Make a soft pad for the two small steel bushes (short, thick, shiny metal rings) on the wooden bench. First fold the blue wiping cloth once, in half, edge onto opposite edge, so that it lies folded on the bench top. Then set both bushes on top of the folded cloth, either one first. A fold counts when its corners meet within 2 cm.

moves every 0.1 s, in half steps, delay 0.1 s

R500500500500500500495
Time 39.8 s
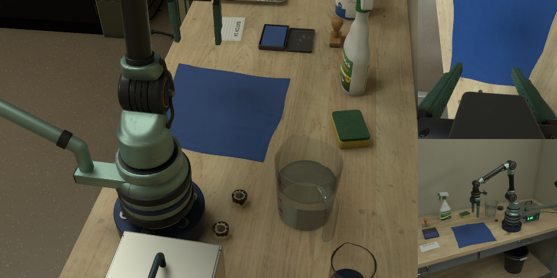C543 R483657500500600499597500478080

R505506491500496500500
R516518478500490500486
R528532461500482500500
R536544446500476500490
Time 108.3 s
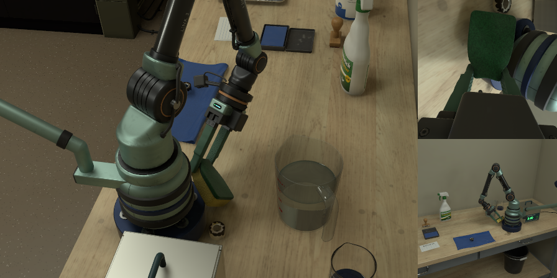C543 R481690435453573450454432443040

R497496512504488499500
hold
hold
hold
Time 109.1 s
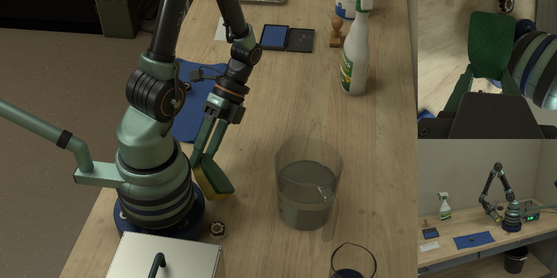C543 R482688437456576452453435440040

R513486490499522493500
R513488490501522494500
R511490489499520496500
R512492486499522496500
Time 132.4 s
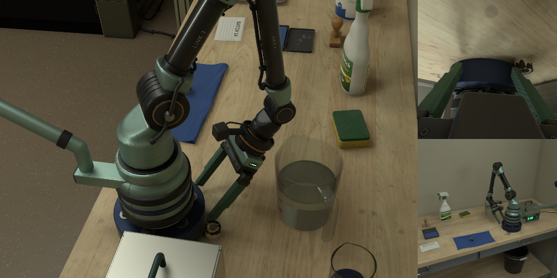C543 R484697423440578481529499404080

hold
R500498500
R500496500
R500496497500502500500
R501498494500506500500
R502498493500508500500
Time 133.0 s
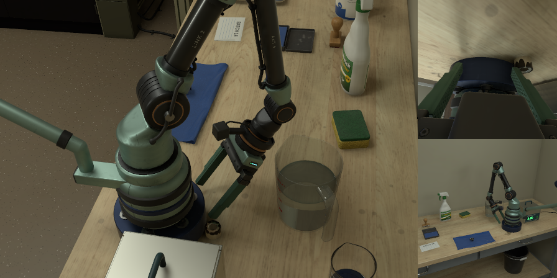C543 R484697422440578482528500404080

R502500493500510500500
hold
R500502500499502498500
R500502500
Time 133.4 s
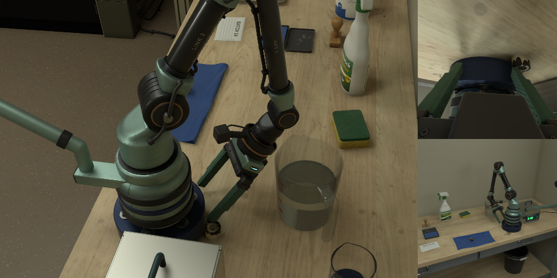C543 R485697421439578485523500403080

hold
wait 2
R500502500
hold
hold
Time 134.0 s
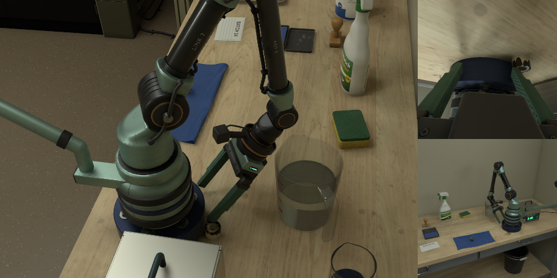C543 R485697421439578485523499403080

hold
hold
R500502500
hold
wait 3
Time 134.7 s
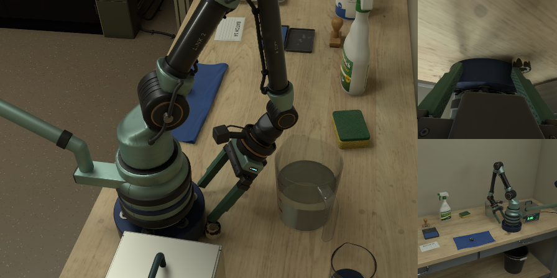C543 R485698421439578485523499403080

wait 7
R500500503500498500500
R501502504500496500500
R501502504500494500500
R501500504500494500500
R500502503502494499500
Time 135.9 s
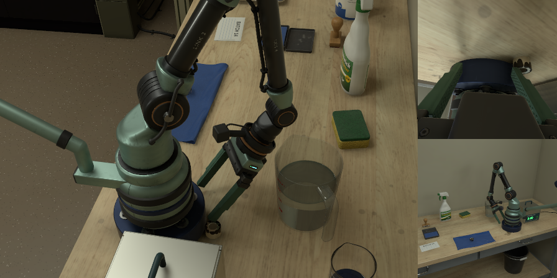C543 R485698422440578483526499403080

R500502503500494500500
R498502504500494500500
hold
R498500501503496500500
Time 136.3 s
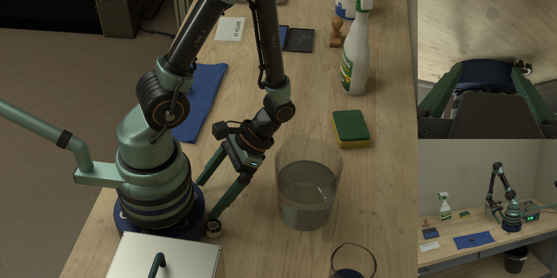C543 R484698423441578480530498405080

hold
hold
R500500500500500500500
R500496500
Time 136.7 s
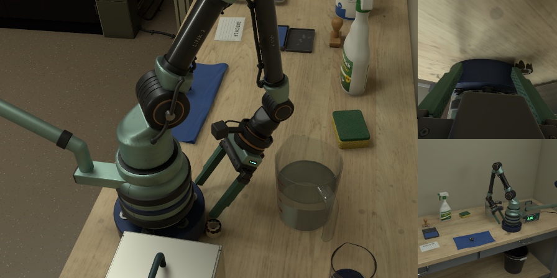C543 R484698423441578479532499405080

R500494500
R502496496501502502500
R502498493501506502500
R502500493500510500500
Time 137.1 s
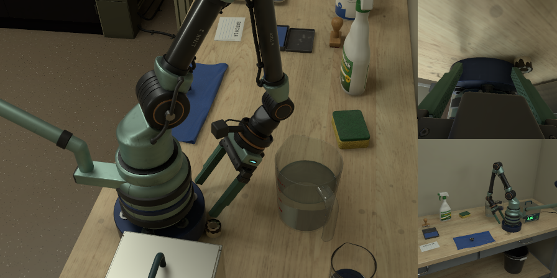C543 R484697423440578481531500405080

R502500493500510500500
R502500493499510498500
R502500496499508498500
hold
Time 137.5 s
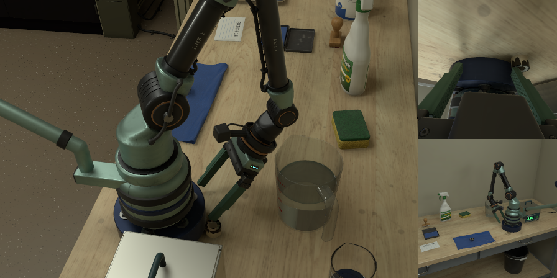C543 R485697421440578485523499403080

R500502500
hold
R500502500
R500502500
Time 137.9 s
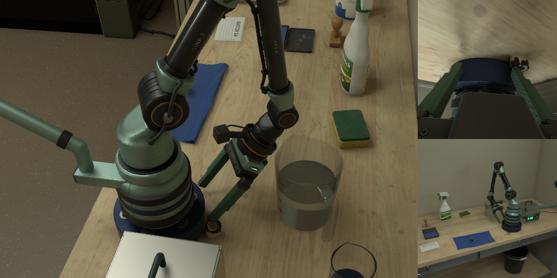C543 R485697421439578485522499403080

hold
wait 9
R500500500500498500500
R500500503500496500500
R498502504500494500500
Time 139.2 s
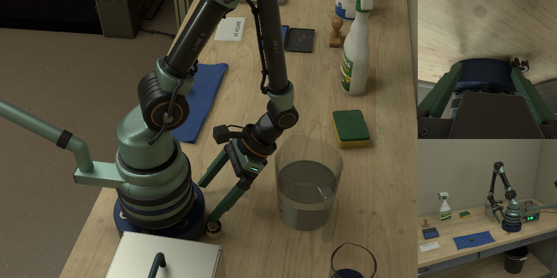C543 R485697421440578485523499403080

R498502504500494500500
R499500506500494500500
R499500506500492500500
R499500506500492500500
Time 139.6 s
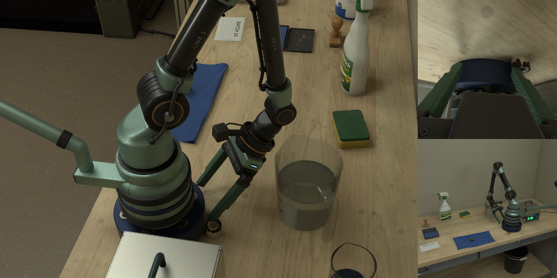C543 R485698422440578482527499404080

R498500507500492500500
R497500505500492500500
R497500505500492500500
R499500506500492500500
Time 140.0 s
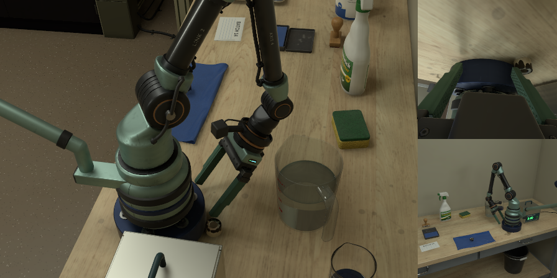C543 R484698424442578478534499406080

R499500506500492500500
R498500504500492500500
R498500504500494500500
R498500504500494500500
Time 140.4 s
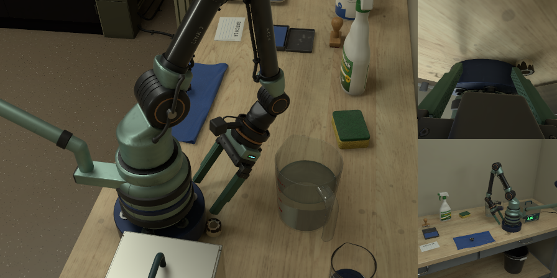C543 R484698425443578475539499408080

hold
R498500501500498500500
R500500500
hold
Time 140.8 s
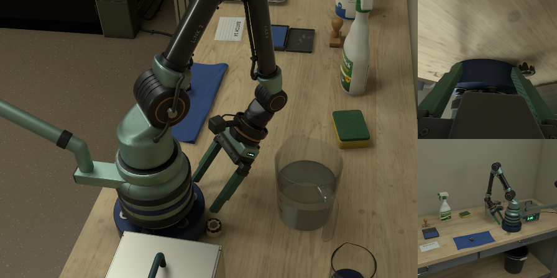C543 R483698426444578473542499409080

hold
R500498500501498502500
R500496500502496503500
R500494497
